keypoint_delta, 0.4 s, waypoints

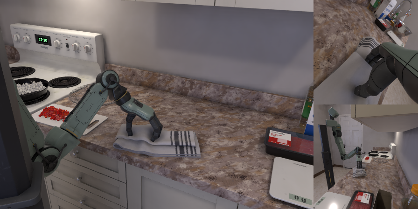R -48 575 929, 1 100 0, 100 -1 -8, 78, tips 19 5 148, 27 102 150, 5 103 149, -16 99 145. Camera 1518, 1 43 90, 100 -1 0

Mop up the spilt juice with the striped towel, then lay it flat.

R561510500504499512492501488t500503500i500503499m500502501r500500500
